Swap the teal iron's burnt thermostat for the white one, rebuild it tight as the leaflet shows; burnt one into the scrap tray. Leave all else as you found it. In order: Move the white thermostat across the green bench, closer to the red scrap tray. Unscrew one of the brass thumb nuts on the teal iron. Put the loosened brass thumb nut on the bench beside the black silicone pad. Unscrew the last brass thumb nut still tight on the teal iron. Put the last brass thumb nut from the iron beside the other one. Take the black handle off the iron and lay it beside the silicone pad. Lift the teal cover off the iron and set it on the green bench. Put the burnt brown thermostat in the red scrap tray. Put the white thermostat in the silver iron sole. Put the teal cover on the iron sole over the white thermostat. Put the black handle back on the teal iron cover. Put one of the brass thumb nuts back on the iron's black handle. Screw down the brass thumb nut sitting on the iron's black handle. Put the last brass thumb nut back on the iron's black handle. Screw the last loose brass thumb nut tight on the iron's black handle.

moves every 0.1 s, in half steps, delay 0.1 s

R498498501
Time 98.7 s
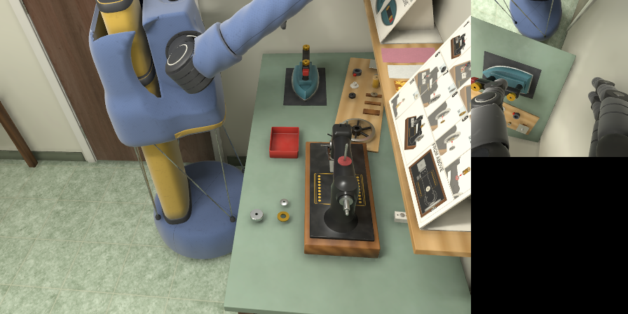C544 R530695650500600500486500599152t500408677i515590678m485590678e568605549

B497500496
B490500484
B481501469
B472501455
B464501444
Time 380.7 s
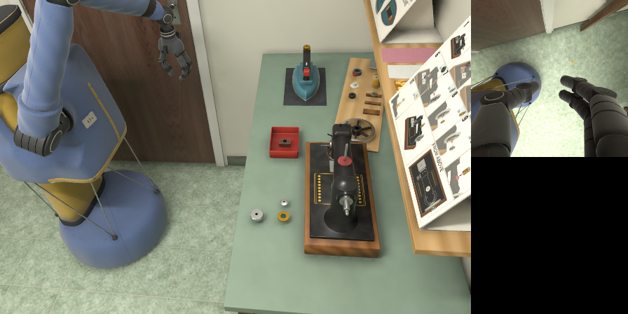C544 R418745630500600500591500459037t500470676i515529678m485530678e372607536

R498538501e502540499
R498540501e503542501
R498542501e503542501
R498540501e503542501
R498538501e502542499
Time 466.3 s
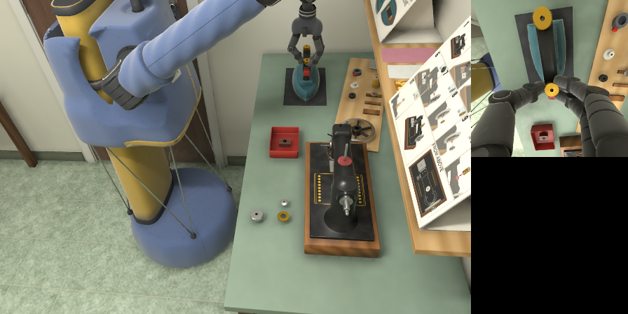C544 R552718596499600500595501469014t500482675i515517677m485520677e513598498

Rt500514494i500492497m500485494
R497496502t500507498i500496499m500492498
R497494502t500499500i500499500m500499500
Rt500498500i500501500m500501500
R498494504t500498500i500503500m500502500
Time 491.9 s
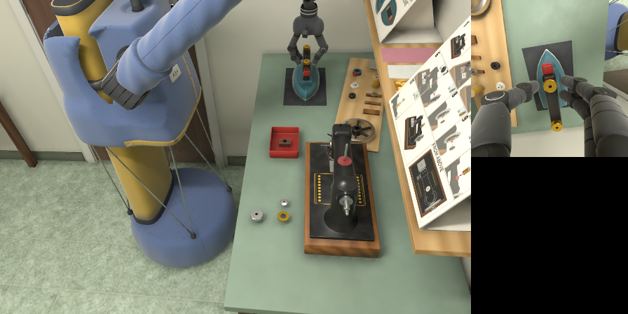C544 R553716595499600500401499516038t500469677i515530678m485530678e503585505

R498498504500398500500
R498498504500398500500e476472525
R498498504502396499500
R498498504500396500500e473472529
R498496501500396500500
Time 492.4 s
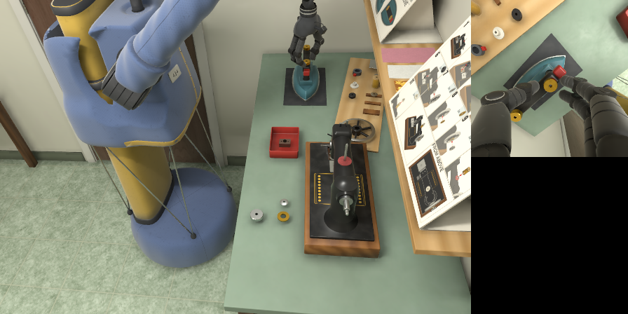C544 R553716596500600500431500428038t500469677i515530678m485530678e496577513

R498496504500396500500e473472532
R495498503500396500500
R495500503500398500500e474476533
R497500502500396500500
R497498502500396500500
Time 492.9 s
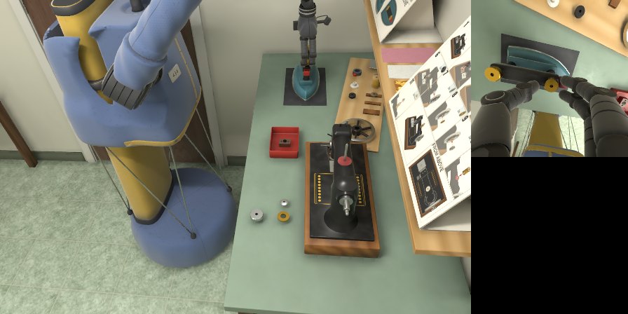C544 R552716596500600500521499402038t500469677i515530678m485530678e488569523

R496498500501396502500e473480536
R497500499501396502500
R498502501502396499500
R498502501502420499500
R497502499500462500500e502502506
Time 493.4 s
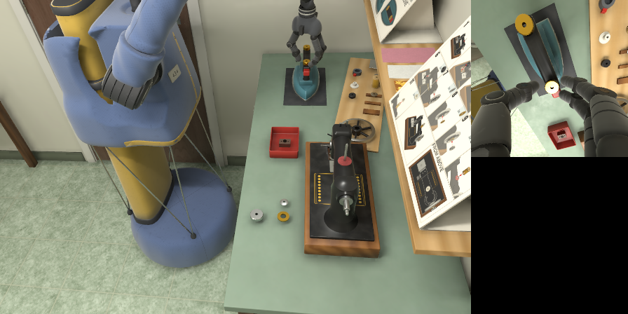C544 R552717596500600500592500461038t500469677i515530678m485530678e480564532

hold
R500500500
hold
hold
Rt500505500i500496500m500496500
Rt500511500i500489500m500489500
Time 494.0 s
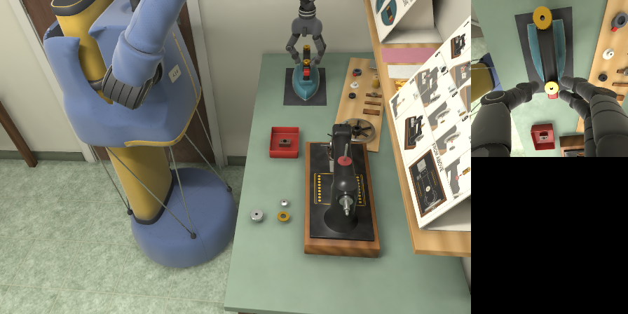C544 R552717596500600500595500469038t500469677i515530678m485530678e481565531

Rt500510497i500493498m500492498
Rt500503500i500498500m500498500
Rt500502500i500499500m500498500
Rt500513496i500490498m500489497
Rt500522490i500482494m500482493
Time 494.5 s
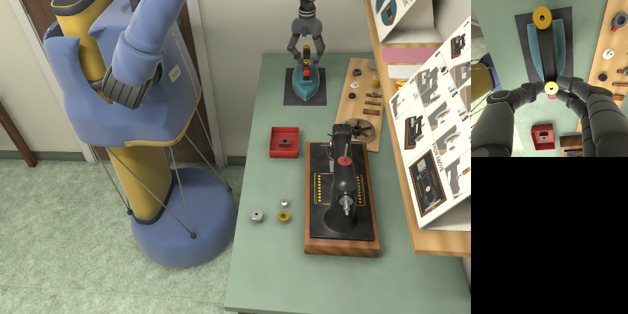C544 R552717596500600500595500469018t500480676i515521677m485521678e481565531

Rt500516493i500488496m500486495
R499496503500506500500t500516493i500488496m500486495
R499496503500544500500t500517493i500487496m500485495
R499496503500584500500
R501498502500604500500i500487495
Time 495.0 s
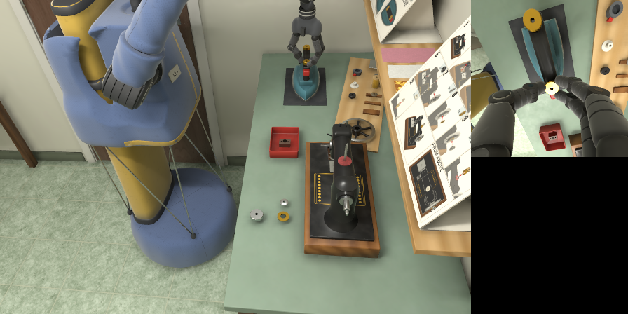C544 R552717596500600500581500441016t500481675i515519677m485520677e484567527

R501498502500606500500t500519492i500486495m500484495
R500498500498604501500t500520491m500484494
R500498500498604501500t500519492m500485495e531526471
R498498501500600500500t500518492i500488495m500487495
R498498501499600498500t500516493i500489496m500488496
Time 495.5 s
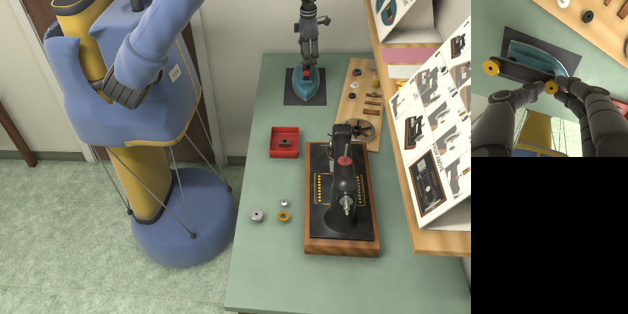C544 R553717596500600500497500400016t500481676i515519677m485519677e493574517

R500498500498602501500i500489496
R498498501498602501500t500515494e531532474
R498498501500602500500t500516494i500490497
R497498499500602500500e528530473
R497498499500602500500
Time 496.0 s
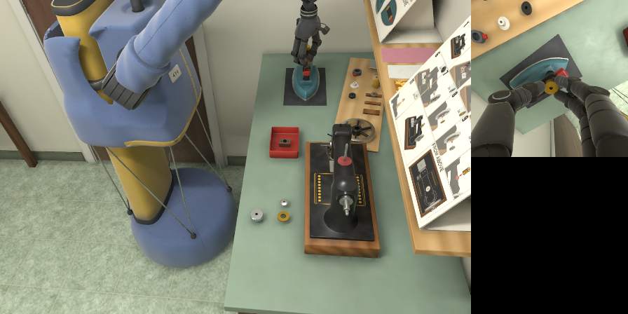C544 R553717595500600501417500445016t500480676i515518677m485519678e500582508

R497498499498600501500t500515494i500491497m500489496
R497498499498602501500t500514495i500492497m500490497e527534478
R496498500498602501500t500513495m500491497
R496498500500600500500i500493497m500491497e523532481
R496498500500600500500t500512495m500492497
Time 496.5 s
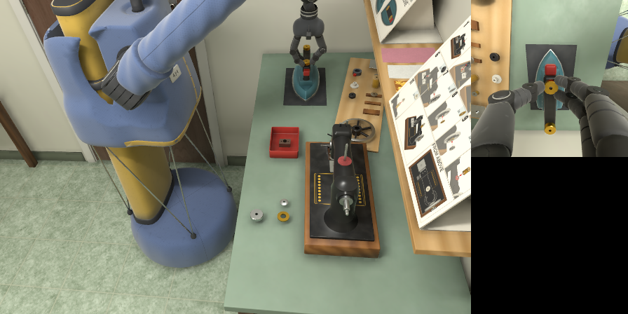C544 R553717595500600501406500535016t500480676i515518677m485519678e507590501

R496498500500602500500i500494498
R497498502498602501500e524534485
R497498502498600501500t500513495i500493498m500491497
R496498505500600500500t500513495i500491497m500490496e520530490
R495498503500598500500
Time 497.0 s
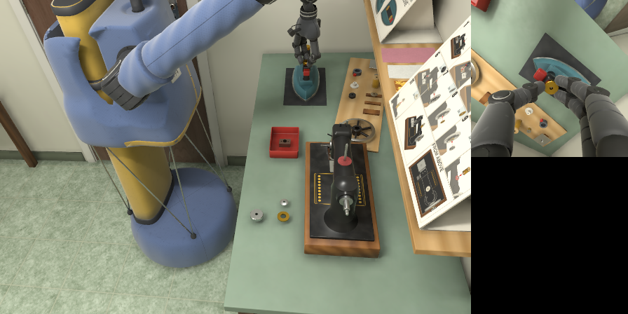C544 R553717594500600500474500597016t500481676i515519677m485520678e512598497

R495498503500596500500
R496498505500598500500e520530490
R496498505500598500500
R496498505500596500500e517528494
R498498504500596500500
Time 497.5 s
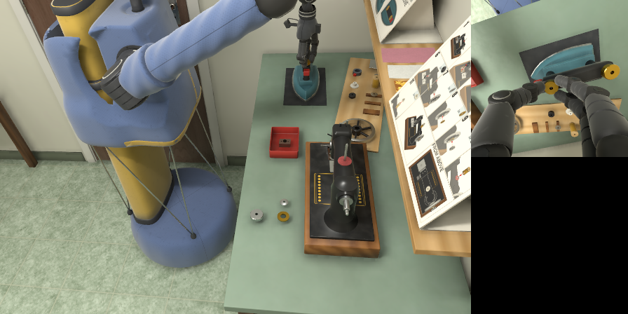C544 R552717595500600500560499580016t500481676i515519677m485520677e517606494

R498498504500596500500e516528495
R498498504500578500500
R498498504500542500500
hold
hold
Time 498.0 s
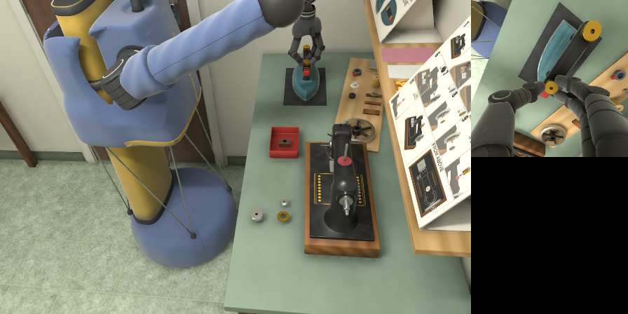C544 R552717595501600500593499537016t500481676i515519677m485520677e519610493

R499496503t500508497i500496498m500495498e494488506
R499494503498498501500t500503499i500498499m500498499e486476509
R497492502500486500500t500499500i500501500m500501500e481466512
R498492504500474500500t500498500i500501500m500501500e484470508
R498492501500470500500t500497500i500503500m500503500
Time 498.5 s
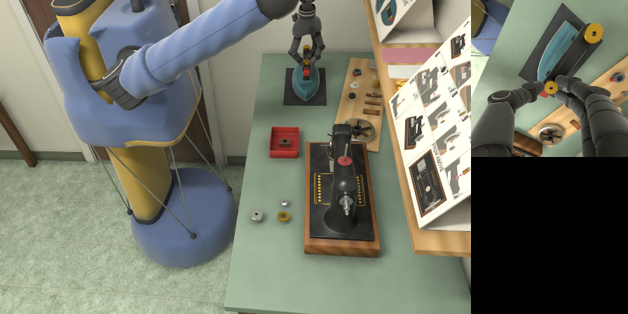C544 R552717595500600500589500546020t500479676i515521678m485522678e516604495

R498494501500464500500t500496500i500504500m500504500
R500496500500440500500t500492500i500508500m500508500
R500496500500414500500t500493500m500506500e485476507
R501496502500404500500
R499496503500402500500t500498500e481472512
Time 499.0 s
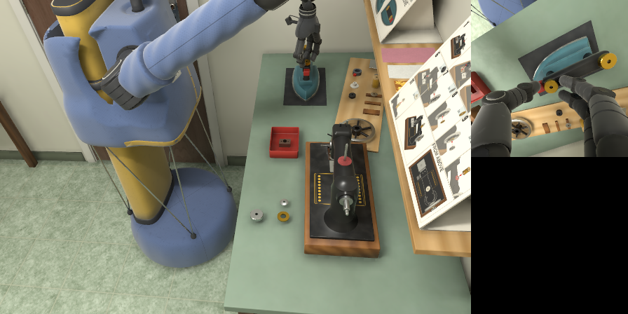C544 R552716595500600500545500589036t500470676i515528678m485529678e513598497

R501500502500402500500
R501498502500408500500t500499500e493490504
R501496502500412500500
R501498502500410500500
R500498504500406500500e484476515
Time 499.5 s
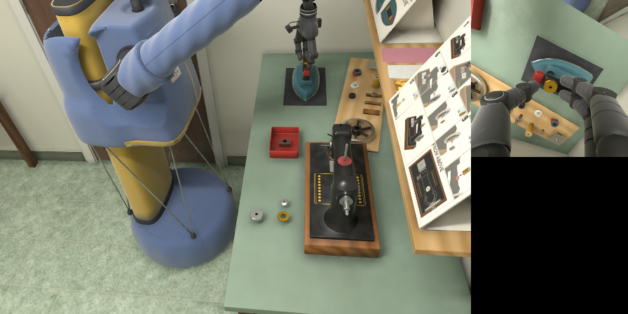C544 R552716595499600500460500592038t500469676i515529678m485530678e509593499

R500498504500402500500
R500498504502400499500e479472518
R501498502502400499500
R499498503499402498500
R500498504500402500500e478472526
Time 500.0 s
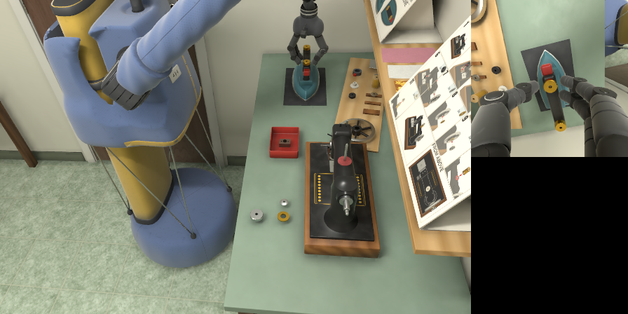C544 R553716595500600500403500523038t500469676i515529678m485530678e503585505

R499498506500400500500
R498496504500398500500
R496498505502396499500e477472527
R496498505502394499500
R498498504500394500500
